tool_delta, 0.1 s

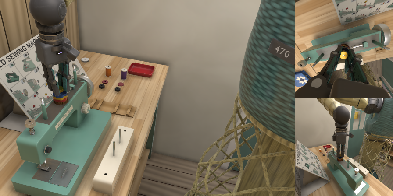R -232 443 659, 0 100 0, 71 0 70, 21. Base. Camera 694, 5 58 81, 100 -9 0

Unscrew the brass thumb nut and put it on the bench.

R500500498500501451491 B500500500
